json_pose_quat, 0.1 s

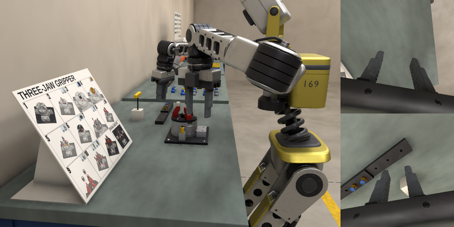R 460 -184 970, 13 -5 -99, 41 91 1, 28. L 280 264 1029, 0 0 -100, -86 51 0, 50. Base. Camera 242 1135 1257, 13 -96 -26, -99 -13 0
{"right": {"position": [0.460, -0.184, 0.970], "rotation": [0.069, 0.208, 0.976, -0.012], "gripper": 0.028}, "left": {"position": [0.280, 0.264, 1.029], "rotation": [0.000, 0.496, -0.868, 0.002], "gripper": 0.050}, "base": [0.000, 0.000, 0.000]}

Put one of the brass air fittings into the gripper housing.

{"right": {"position": [0.462, -0.226, 0.963], "rotation": [0.068, 0.130, 0.989, -0.010]}}
